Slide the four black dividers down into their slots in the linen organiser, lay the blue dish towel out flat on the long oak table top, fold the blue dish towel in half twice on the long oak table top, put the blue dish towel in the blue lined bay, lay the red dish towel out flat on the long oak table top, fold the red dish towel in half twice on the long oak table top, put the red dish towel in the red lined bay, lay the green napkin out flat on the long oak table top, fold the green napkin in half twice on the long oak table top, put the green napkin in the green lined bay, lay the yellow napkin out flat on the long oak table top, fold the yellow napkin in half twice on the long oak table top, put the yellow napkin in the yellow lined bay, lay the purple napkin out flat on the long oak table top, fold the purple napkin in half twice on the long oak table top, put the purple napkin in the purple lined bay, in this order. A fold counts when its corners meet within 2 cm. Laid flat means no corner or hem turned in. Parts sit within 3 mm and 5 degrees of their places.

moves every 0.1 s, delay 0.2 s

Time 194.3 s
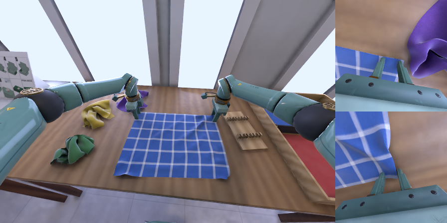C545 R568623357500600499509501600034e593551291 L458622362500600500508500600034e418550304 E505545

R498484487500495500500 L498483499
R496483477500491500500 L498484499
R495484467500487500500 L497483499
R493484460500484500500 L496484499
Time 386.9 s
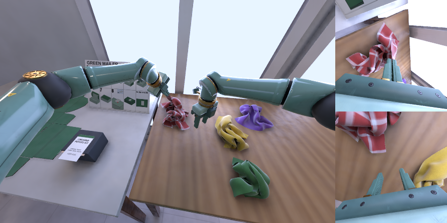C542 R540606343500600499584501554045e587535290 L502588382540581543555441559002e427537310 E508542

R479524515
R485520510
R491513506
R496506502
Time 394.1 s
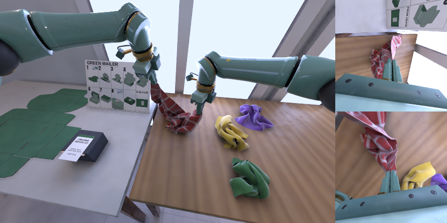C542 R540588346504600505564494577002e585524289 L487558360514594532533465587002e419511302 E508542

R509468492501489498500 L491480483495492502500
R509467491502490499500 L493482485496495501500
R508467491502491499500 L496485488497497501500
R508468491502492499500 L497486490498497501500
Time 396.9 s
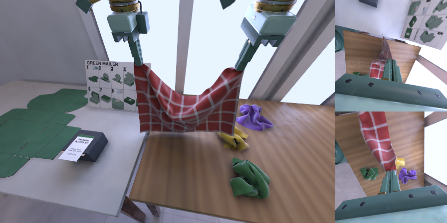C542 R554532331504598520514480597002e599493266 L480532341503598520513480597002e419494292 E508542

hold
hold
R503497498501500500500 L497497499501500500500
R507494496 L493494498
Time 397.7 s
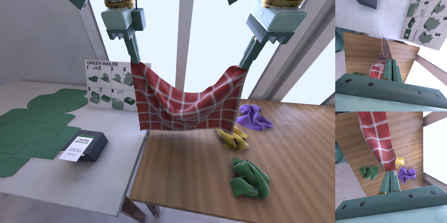C542 R557530329503598522513478597002e601492264 L477529340503598522514478597002e416493290 E508542

R519485491503500499500 L479485496504499500500
R517486491504500500500 L482487495503499500500
R513488493503500500500 L486490496502500500500
R509492496 L491493498
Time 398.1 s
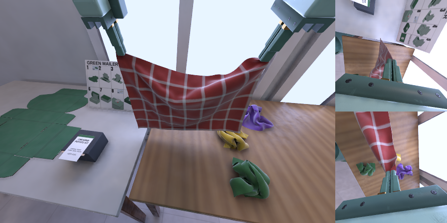C542 R565523326504596527513472595002e607491257 L467523339504596528513472595002e408492285 E508542

L496497499501500500500
hold
hold
R500499499501500500500
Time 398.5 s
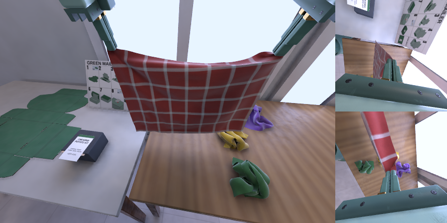C542 R569520324504595530513470595002e609491253 L463520338504595530513469594002e405492282 E508542

hold
hold
hold
hold
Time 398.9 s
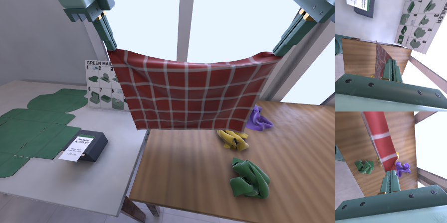C542 R569520324504595530513469594002e610491253 L463520338504595531513469594002e405492282 E508542

hold
hold
hold
hold
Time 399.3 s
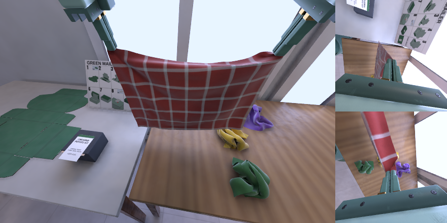C542 R569520324504595530513469594002e610491253 L463520338504595531513469594002e405492282 E508542

hold
hold
hold
B500499500
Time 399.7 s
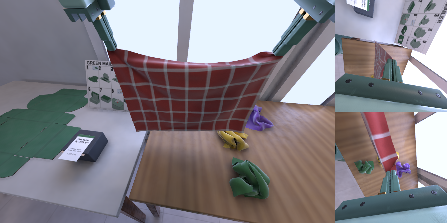C542 R569520324504595530513469594002e610491253 L463520338504595530513469594002e405492282 E508542

B500496500
B499491500
B499486500
B499481500
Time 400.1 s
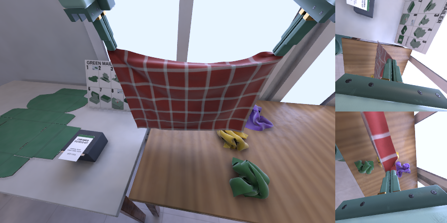C542 R569520324504595530513469594002e610491253 L463520338505595530513469594002e405492282 E508542

B498476500
B498472500
B498468500
B498464500
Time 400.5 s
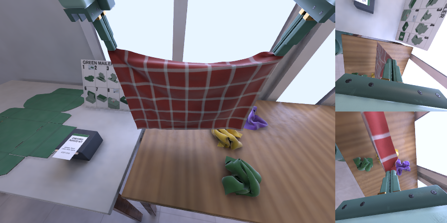C542 R569520324504595530513469594002e610491253 L463520338505595530513469594002e405492282 E508542

B497461500
B497457499
B497453499
B496450500
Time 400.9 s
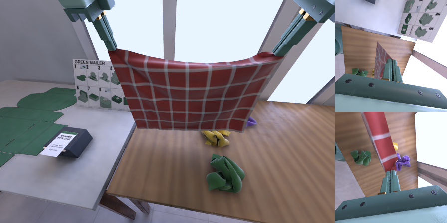C542 R569520324504595530513470594002e610491253 L463520338505595530513469594002e405492282 E508542

B496447500
B496445500
B496443500
B496441499
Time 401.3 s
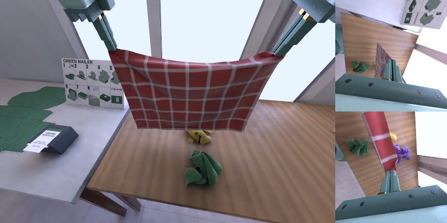C542 R569520324504595530513469594002e610491253 L463520338505595530513469594002e405492282 E508542

B496439499
B496438500
B496438500
B496437500
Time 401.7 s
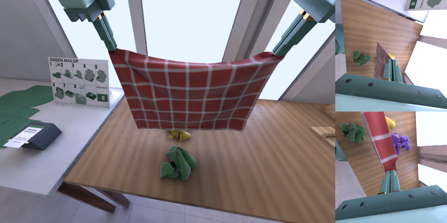C542 R569520324504595530513469594002e610491253 L463520338505595530513469594002e405492282 E508542

B496437500
B495437499
B495438499
B496439500
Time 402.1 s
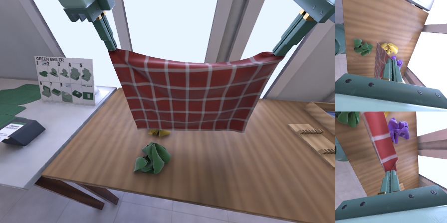C542 R569520324504595530513469594002e610491253 L463520338504595530513469594002e405492282 E508542

B496440500
B496442500
B496444499
B496446499
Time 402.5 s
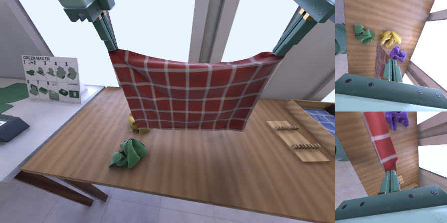C542 R569520324504595530513469594002e610491253 L463520338504595531513469594002e405492282 E508542

B497449500
B497452500
B497455500
B497459500
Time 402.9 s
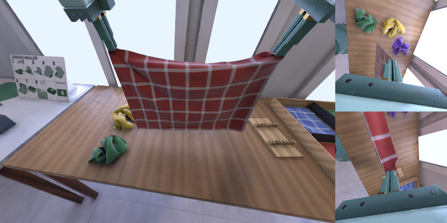C542 R569520324504595530513469594002e609491254 L463520338504595531513469594002e405492282 E508542

B497462500
B498466500
B498470500
B498475499
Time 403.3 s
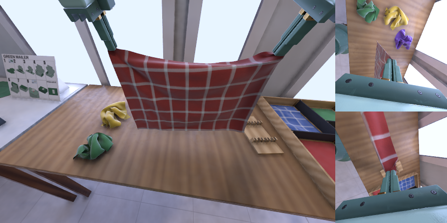C542 R569520324504595530513469594002e609491253 L463520338504595531513469594002e405492282 E508542

B499480500
B499484500
B499488500
B499493500
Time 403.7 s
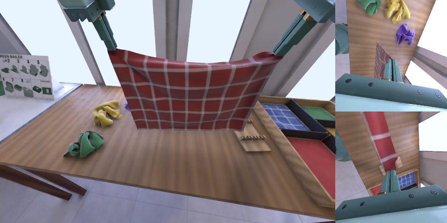C542 R569520324504595530513469594002e609491254 L463520338504595531513469594002e404492282 E508542

hold
hold
hold
hold
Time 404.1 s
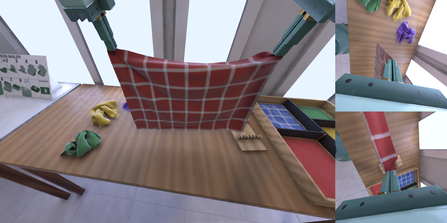C542 R569520324504595530513469594002e609491253 L463520338504595531513469594002e405492282 E508542

hold
hold
hold
hold
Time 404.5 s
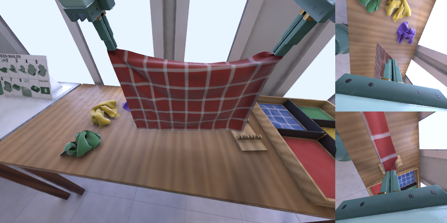C542 R569520324504595530513469594002e610491253 L463520338504595530513469594002e405492282 E508542

E497499
E483499
E469500
E466500
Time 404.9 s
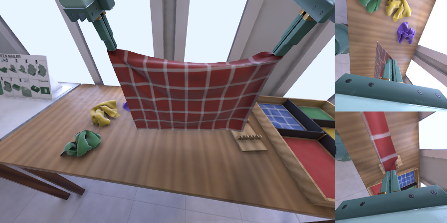C542 R569520324504595530513469594002e610491254 L463520338504595530513469594002e405492282 E508542

hold
hold
hold
hold
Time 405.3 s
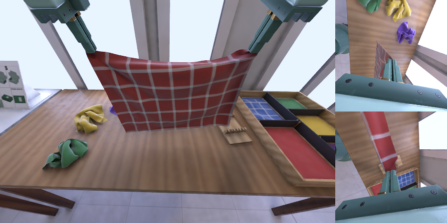C542 R557520331500595531501469595002e606491266 L450520332501595531501469595002e399492270 E501542

hold
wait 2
R500501503501500500500 L500500503501500500500
R500502508502500500500 L499501508502500500500
R500505515503500500500 L498503515503500500500
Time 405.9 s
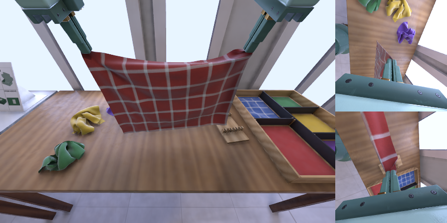C542 R555520332500595531500469595002e605491268 L449520332500595531500469595002e398492268 E500542

R500507521504500500500 L497504521504500500500
R499508524505500500500 L497503524505499500500
R499507525505500500500 L498503524505499500500
R500507525506500500500 L497504524505500500500
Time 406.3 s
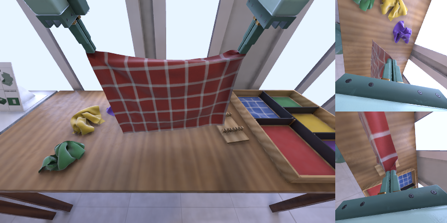C542 R555523340500594535500465594002e604493271 L448522339500594535500465594002e399493271 E500542

R500507525506500500500 L496504525506500500500
R500508525505499500500 L497503524506500500500
R500508525505499500500 L497503524506500500500
R501508525506500500500 L496503524506500500500
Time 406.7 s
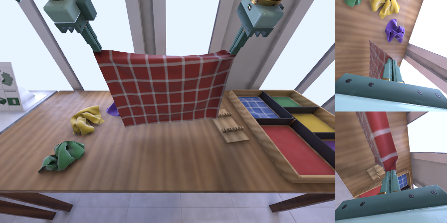C542 R555526351500591541500459591002e602496275 L446524350500591542500458591002e401495275 E500542

R500508525506500500500 L496503525505500500500
R500508525506500500500 L497504525505500500500
R500507525506500500500 L498505525506499500500
R500507525505500500500 L497504524506499500500
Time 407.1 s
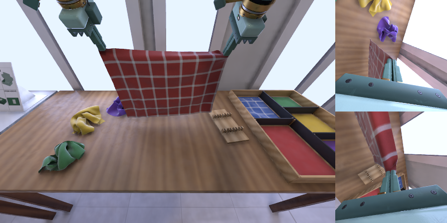C542 R555530363500588548499452588002e599499280 L445525362500588548500452588002e403498279 E500542

R500507523505500500500 L497503522505500500500
R500504517504500499500 L498503516504500501500
R500502510503500499500 L499501510
hold
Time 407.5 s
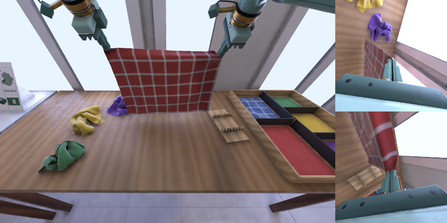C542 R555534373499584554499446584002e596503285 L444528372500584554500446584002e406502283 E500542

R501499500 L500499500501500500500
hold
hold
hold
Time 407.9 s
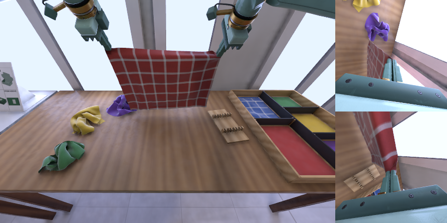C542 R555534375500583555499445583002e595504286 L444528374500583556500444583002e407502284 E500542

L499499499
hold
hold
hold
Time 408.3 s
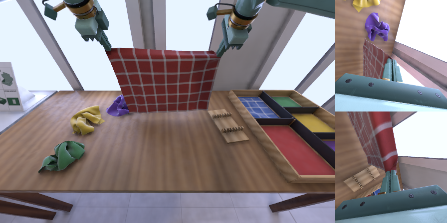C542 R555534375500583555499445583002e595504286 L444528374500583556500444583002e407502284 E500542

hold
hold
hold
hold
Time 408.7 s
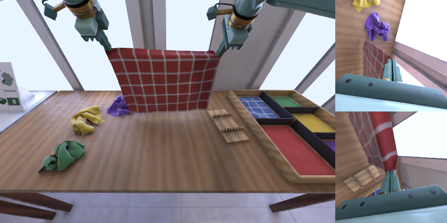C542 R555534375500583555499445583002e595504286 L444528374500583556500444583002e407502284 E500542

hold
hold
hold
hold
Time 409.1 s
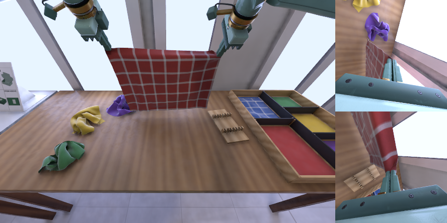C542 R555534375500583555499445583002e595504286 L444528374500583556500444583002e407502284 E500542

hold
hold
hold
hold
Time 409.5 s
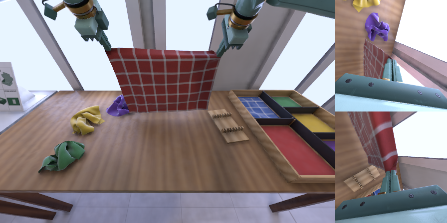C542 R555534375500583555499445583002e595504286 L444528374500583556500444583002e407502284 E500542

hold
hold
hold
hold
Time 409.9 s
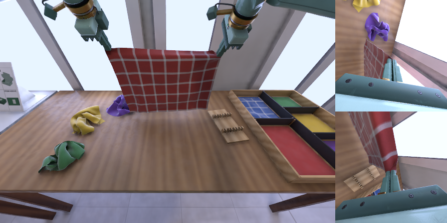C542 R555534375500583555499445583002e595504286 L444528374500583556500444583002e407502284 E500542

hold
hold
R500500494 L500499495499500500500
R500500488498500500500 L500499489498500500500
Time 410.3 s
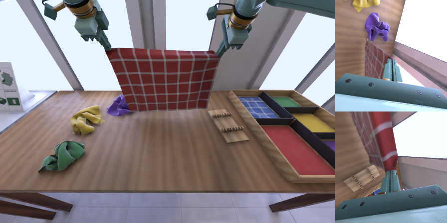C542 R555534375500583555499445583002e595504286 L444528374500583556500444583002e407502284 E500542

R500499478496500500500 L499499479496499500500
R499500470494500500500 L499500471495499500500
R500500466493500500500 L499500466493500500500
R501501465492500500500 L499499464492500500500
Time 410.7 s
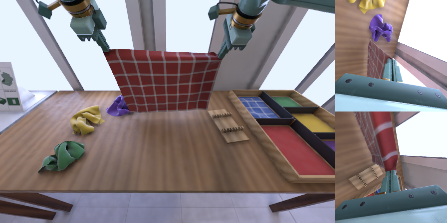C542 R555534368500585552499448585002e598503284 L444528367500585552499448585002e405501282 E500542

R501501465492500500500 L500499464492500500500
R500502465492500499500 L500498465492500501500
R500501465493500499500 L500498465492500500500
R500501465493501500500 L500499465492500500500
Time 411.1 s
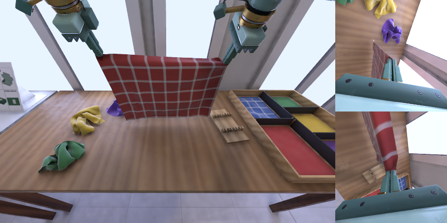C542 R555535354499590543499457590002e603501279 L444528353500590543499457590002e399499276 E500542

R499501464492500500500 L500500465492500500500
R499501464492500500500 L500500464492500500500
R500501465492500500500 L500501464492500500500
R500502464492500500500 L500502464492500501500
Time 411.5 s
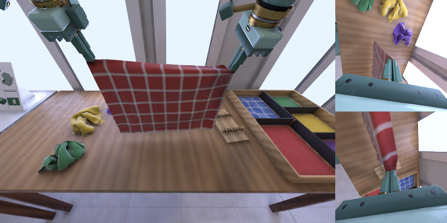C542 R554536339500594533499467594002e607499274 L444528338501594533499467594002e395497271 E500542

R500503465492500499500 L499501465493500501500
R500504466492500499500 L499501465493500500500
R500504466492500500500 L500502465492500500500
R501504466493500500500 L500503465492500500500
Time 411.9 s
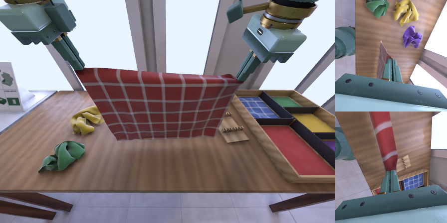C542 R554537324500597523499477597002e611498269 L444528323500597524500476597002e391496266 E500542

R501504465493500500500 L500504465493500500500
R500503465493500500500 L499503465493500500500e492506494
R499503465492500499500e506498491 L499503465492500500500e493506495
R500503465492500499500 L499503466492500500500
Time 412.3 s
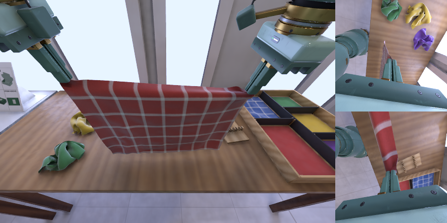C542 R555539309500599514499486599002e615499265 L443530308501599514499486599002e387497261 E500542

R500502466493500500500 L500502466493500501500
R500502468494500500500 L501502468493500501500
R501501476495500500500 L501502476495500500500
R501501485496500500500 L501502484496500500500
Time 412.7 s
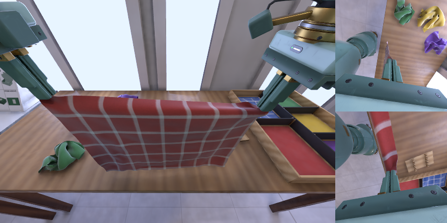C542 R554540295500600504499496600002e618499262 L443531293500600504499496600002e384499258 E500542

R500501492 L500501492
L500500497
hold
R500499499
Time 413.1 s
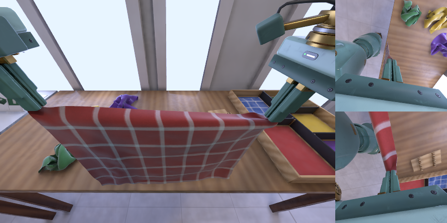C542 R555541289500600500499500600002e620500260 L444532288500600500499500600002e382500257 E500542

hold
hold
hold
hold
